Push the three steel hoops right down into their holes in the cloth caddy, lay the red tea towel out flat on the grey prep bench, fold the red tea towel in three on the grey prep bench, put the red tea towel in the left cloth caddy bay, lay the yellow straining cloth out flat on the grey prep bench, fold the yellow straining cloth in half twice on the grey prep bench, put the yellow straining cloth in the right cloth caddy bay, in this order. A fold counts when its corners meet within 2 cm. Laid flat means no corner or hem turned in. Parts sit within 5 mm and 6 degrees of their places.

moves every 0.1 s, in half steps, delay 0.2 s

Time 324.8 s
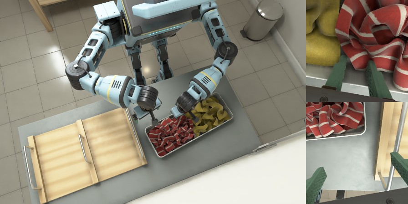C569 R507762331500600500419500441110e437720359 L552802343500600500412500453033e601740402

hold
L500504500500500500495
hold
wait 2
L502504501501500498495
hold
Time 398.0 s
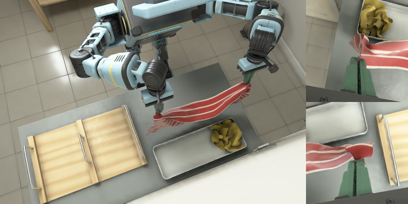C569 R519726323512595471407500464002e446702364 L615726359511595471407500465002e639708437

hold
hold
hold
hold
hold
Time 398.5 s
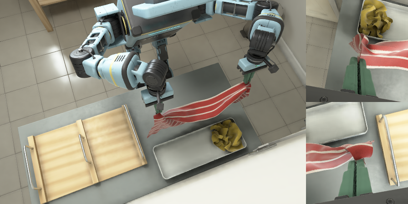C569 R519726323511595471407500464002e446702364 L615726359511595471406500465002e639708437

hold
hold
hold
hold
hold
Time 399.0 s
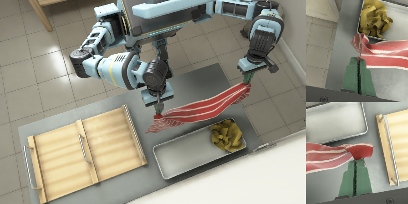C569 R519726323511595471407500464002e446702364 L615726359511595471407500465002e639708437

hold
hold
hold
hold
hold
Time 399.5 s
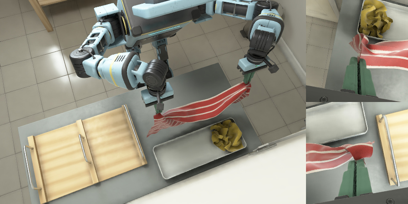C569 R519726323511595471407500464002e446702364 L615726359511595471407500465002e639708437

hold
hold
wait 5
R499500497 L503500497
R500498494 L504500495498500499500
R500498489498500499500 L505500493
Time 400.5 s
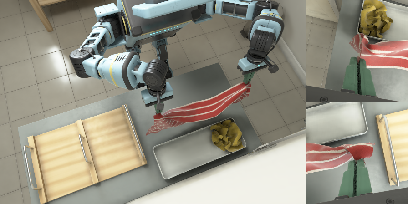C569 R519726323511595471407500464002e446702364 L615726359511595471407500465002e639708437

R500498489496500499500 L505498491498500499500
R499498487496500499500 L507498488496500499500
R498498484496500499500 L509496486495500496500
R498498482496500499500 L509498486
R498498482494502498500 L509498488496500499500
